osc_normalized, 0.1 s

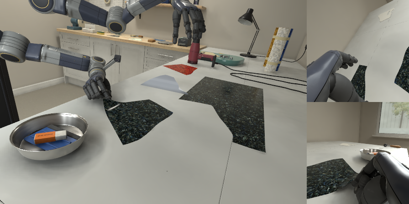R 519 90 12, 74 -24 -63, 17 -84 52, 0, tips 21 44 81, 17 46 124, 6 44 75, -10 40 66, -22 39 60. L 690 258 232, 18 -18 -97, -69 68 -26, 96, tips 15 12 123, 21 -106 124, 4 -106 125, -13 -107 122, -28 -104 102. Camera 897 -363 282, -39 83 -41, 88 46 9

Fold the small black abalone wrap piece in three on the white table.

[0.006, 0.018, 0.002, 0.000, 0.000, 0.000, 1.00, 0.000, 0.000, 0.000, 0.000, 0.000, 0.000, 0.000, 0.000, 0.000, 0.000, 0.000, 0.000, 0.000, 0.000, 0.000, 0.000, 0.000, 0.000, 0.000, 0.000, 0.000, -1.00, 0.000, 0.000, 0.000, 0.000, 0.000, 0.000, 0.000, 0.000, 0.000, 0.000, 0.000, 0.000, 0.000, 0.000, 0.000]
